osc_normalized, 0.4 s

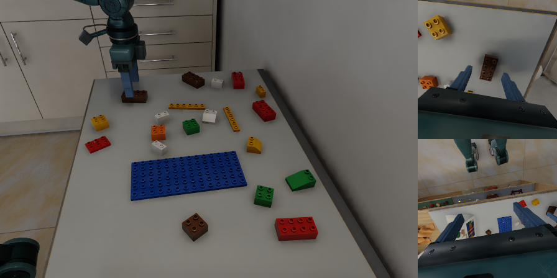R 351 -34 286, 0 0 -100, 0 100 0, 110. L 574 325 58, 0 0 -100, 21 98 0, 66. Base. Camera 616 -374 463, 17 73 -66, 98 -22 2

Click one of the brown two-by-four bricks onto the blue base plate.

[0.000, 0.000, 0.000, 0.000, 0.000, 0.000, -1.00, 0.004, 0.013, -0.159, -0.001, 0.004, -0.027, -0.20, 0.000, 0.000, 0.000]
